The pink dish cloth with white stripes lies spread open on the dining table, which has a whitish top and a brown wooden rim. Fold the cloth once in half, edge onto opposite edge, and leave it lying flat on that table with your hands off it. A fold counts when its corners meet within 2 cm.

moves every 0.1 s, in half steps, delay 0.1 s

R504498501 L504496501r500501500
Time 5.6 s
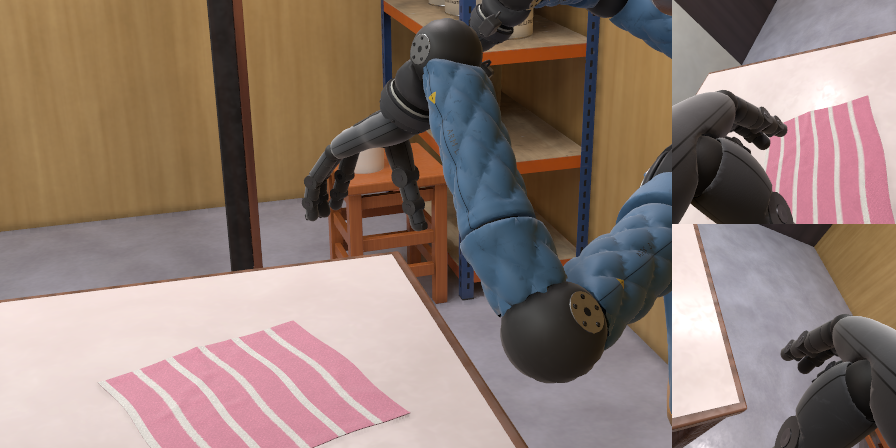C523 R542611620500600500416500555096t517487622i529606624m506607625r482607621e612575667 L511610520500600500584500445096t517513622i529394623m506393625r482393621e550613452

L490498510500498500500t500499500i500502501m500501500r500505500
L469502527500496500500t500492502i500504501m500502500r501506500
L449512543500492500500t500498501i500502501m500503500r500502500
L435522555500488502500t500495501i499506501m500508500r500505500
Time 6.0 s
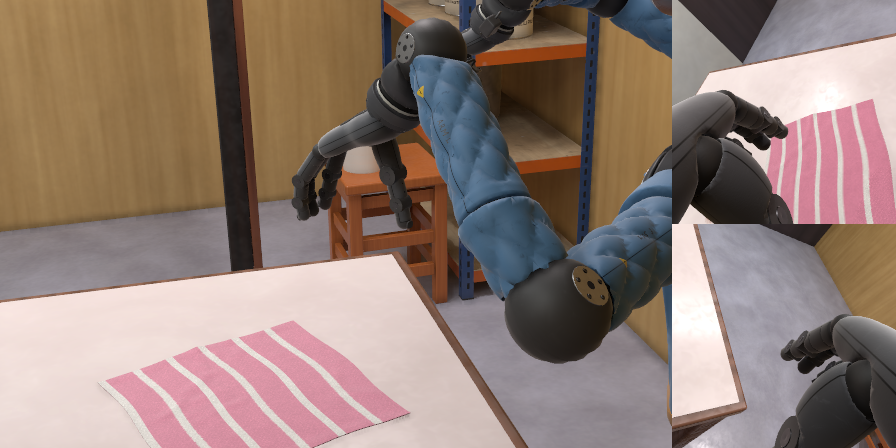C523 R542611620500600500416500555096t517487622i529606624m506607625r482607621e612575667 L504611525501600500585499448096t517508623i529397624m506395625r482398621e552602451

L430536560502488502500t500491500i499510500m500512500r501509500
L430546560502488502500t500486500i499512500m500512500r501512500
L431556556502488502500t500488500i499510499m500512500r501512500
L435562555502488502500t500488500i499511500m500512500r501512500
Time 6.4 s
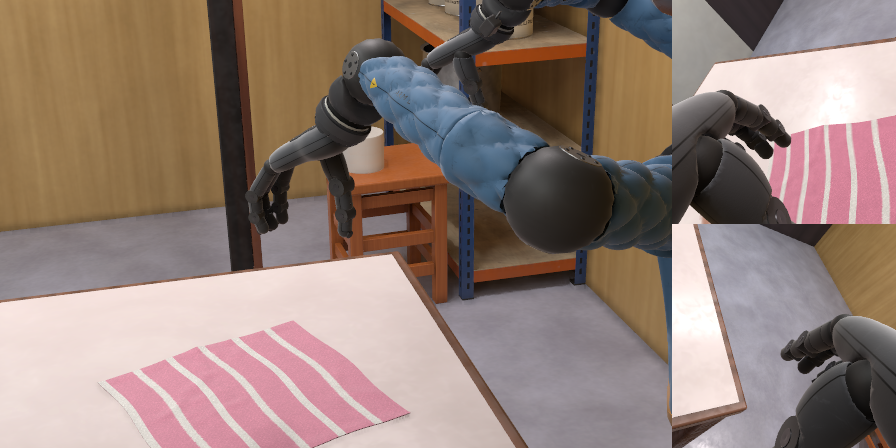C523 R542611620500600500416500555096t517487622i529606624m506607625r482607621e612575667 L490620537501600499589499455074t517498623i528408625m506407625r483408621e551584457

L439568552504486503500t500487500i499512500m500512500r501512500
L444572551504486503500t500487500i499513500m500512500r501512500
L446578547502488502500t500489500i499512500m500512500r501512500
L449580545502488502500t500491500i499512500m500512500r501512500
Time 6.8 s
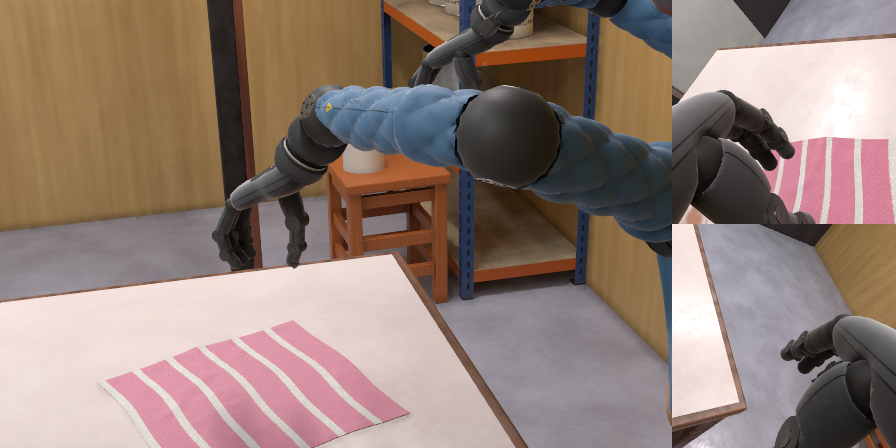C523 R542611620500600500416500555096t517487622i529606624m506607625r482607621e612575667 L476636548501600500593499464045t517483624i526423625m506422625r485423621e543574472

L452582542502488502500t500491500i499512500m500512500r501512500
L456586539502488502500t500491500i499512500m500512500r501512500
L461588535502488502500t500490500i499505500m500505500r500506500
L466588530502488502500t500491500i500505500m500506500r500505500
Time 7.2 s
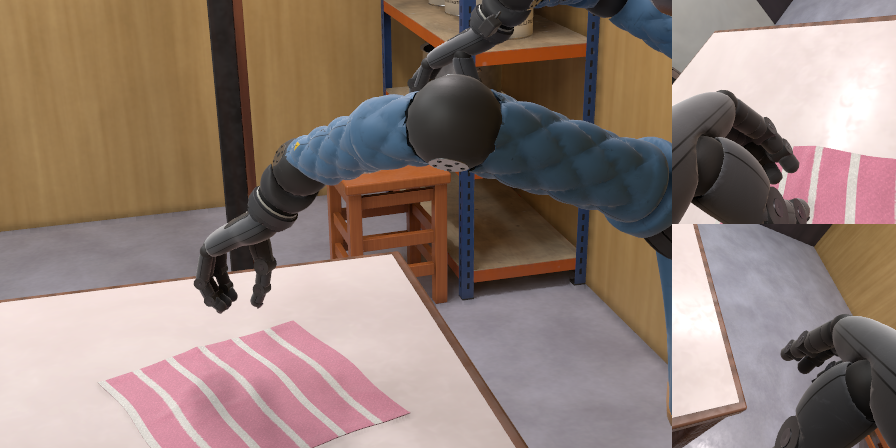C523 R542611620500600500416500555096t517487622i529606624m506607625r482607621e612575667 L465655557500600500596500473020t517473624i525437625m506436625r486437621e532575489

L475576524502492502500t500496499i500504499m500502499
L487558514t501489496i499510497m500506498
L497534506t500499500i500502500m500501500
L502512502t500493498i500503499m500502499
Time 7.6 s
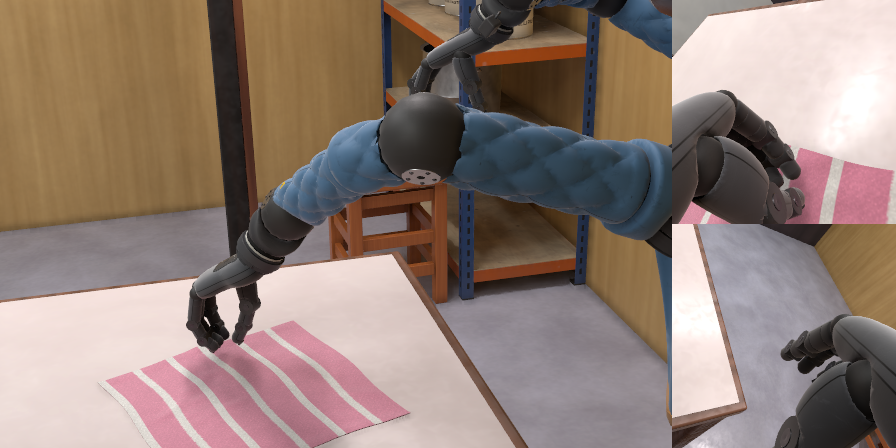C523 R542611620500600500416500555096t517487622i529606624m506607625r482607621e612575667 L460671561500600500597500477002t518462622i524445623m506442624r486441621e525583501

Lt501490497i500504499m500502499
L502496500t500503501i500498501m500499501
Lt500501500i500499500m500500501
Lt499508502i500496501m500498501
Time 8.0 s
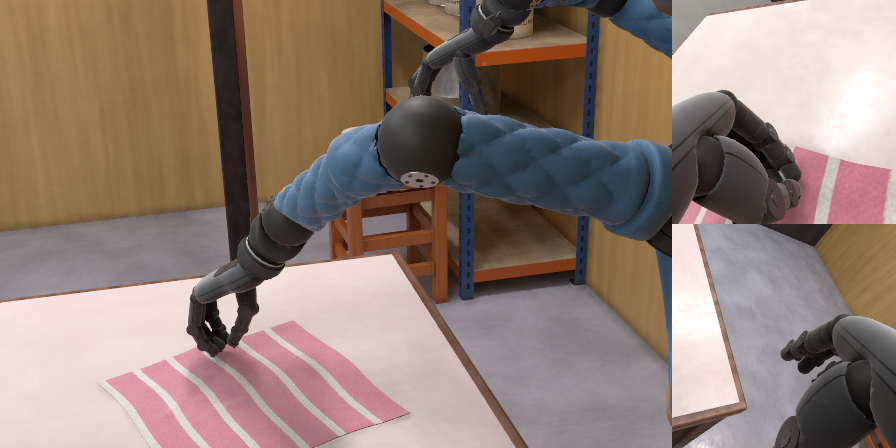C523 R542611620500600500416500555096t517487622i529606624m506607625r482607621e612575667 L460672561499600500597501477001t518460622i524444624m506442624r486441621e525583501

Lt499504502
L504494499i500497501
L504492499
hold
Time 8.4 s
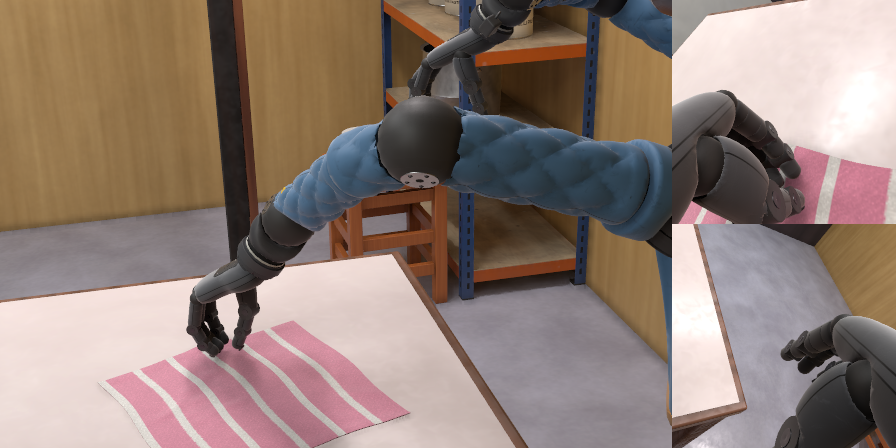C523 R542611620500600500416500555096t517487622i529606624m506607625r482607621e612575667 L460672561499600500597501477008t517465624i525441624m506440624r486441621e525583501

L504496501
hold
L504498501
L504502501
L504506501
L502508500
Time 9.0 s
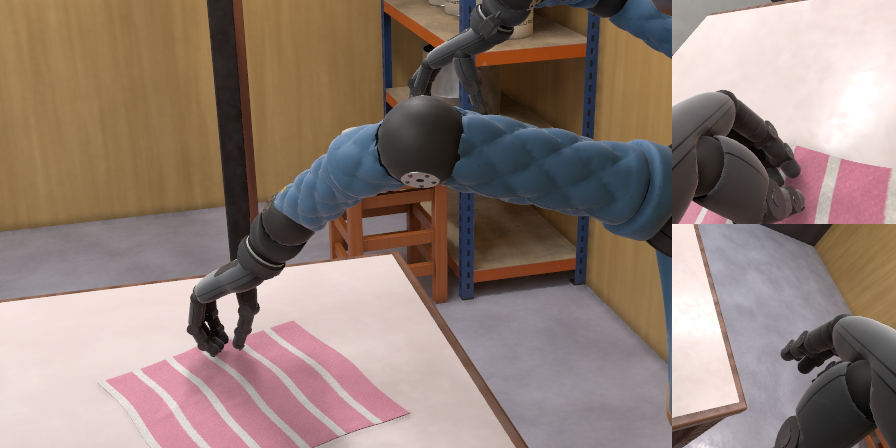C523 R542611620500600500416500555096t517487622i529606624m506607625r482607621e612575667 L460672561499600500597501477008t517465624i525441625m506440624r486441621e525584501

L502508500
L504506501
L504506499
L504510499
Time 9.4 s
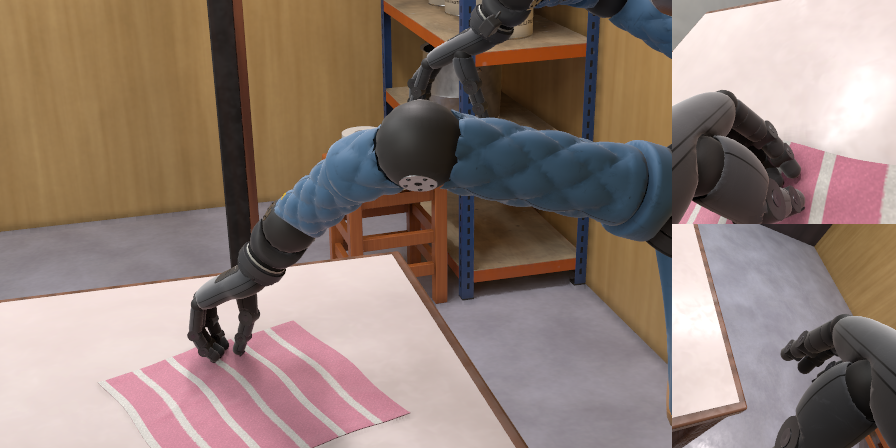C523 R542611620500600500416500555096t517487622i529606624m506607625r482607621e612575667 L460674561499600501597501477008t516465624i525441625m506440624r486441621e525584501

L502496500
L502496498
Lt501501500
hold
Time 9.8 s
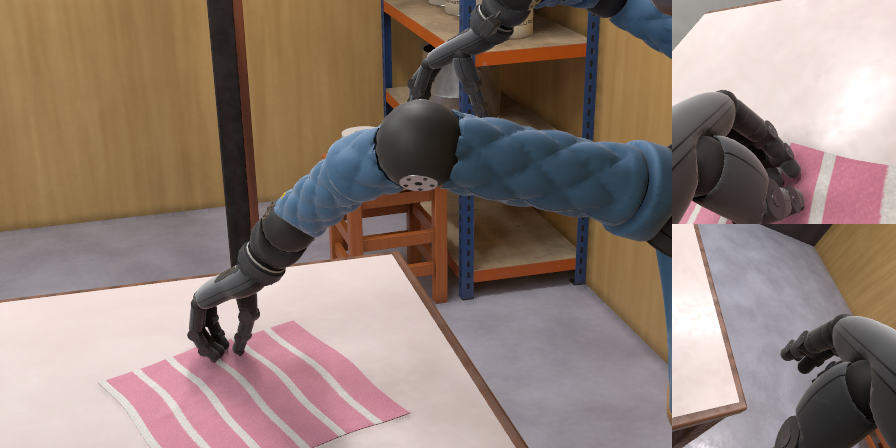C523 R542611620500600500416500555096t517487622i529606624m506607625r482607621e612575667 L460674561500600501597501477008t516465624i525441625m506440624r486441621e525584501

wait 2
L502498500
L504500503
L512500521500506500500
L519500540500514500500
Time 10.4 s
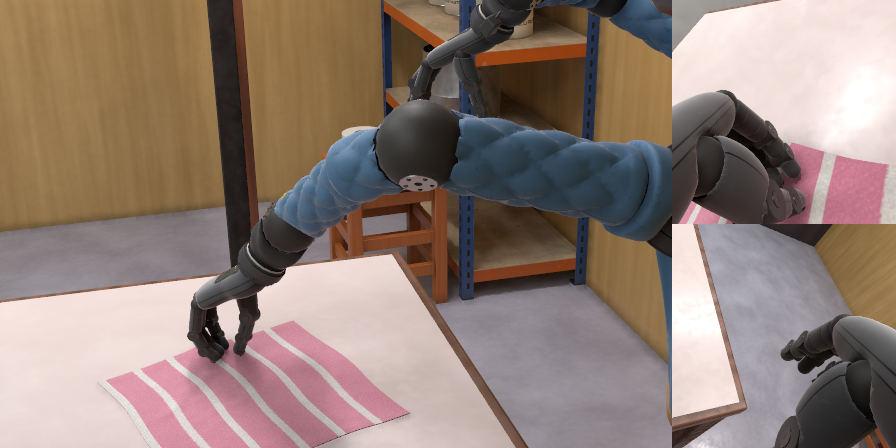C523 R542611620500600500416500555096t517487622i529606624m506607625r482607621e612575667 L460674561499600501597501477009t517466624i525441625m506440624r486441621e525584501

L525500553500516500500
L529500562500516500500e489516528
L532500571500516500500e489522535
L533500573500514500500e492514541
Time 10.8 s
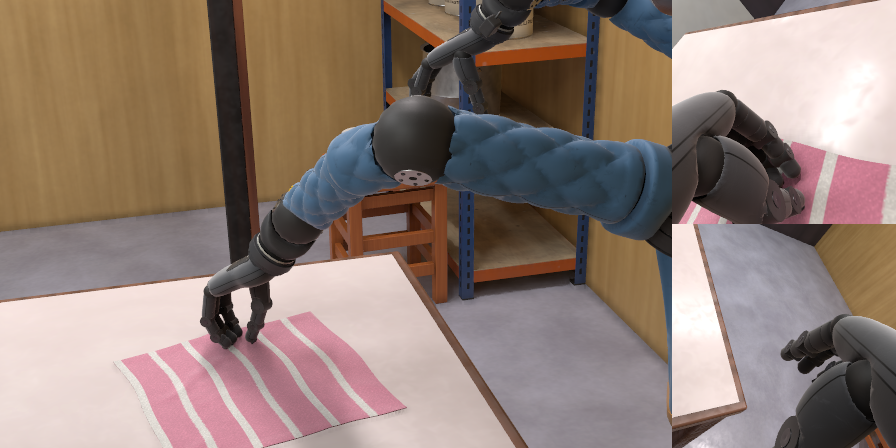C523 R542611620500600500416500555096t517487622i529606624m506607625r482607621e612575667 L464674572499600500594501467008t517465624i525441625m506440624r486441621e524585506

L535502576500516500500e490522545
L535500576500516500500e492522541
L532500571500516500500
L530500567502516500500e494520542
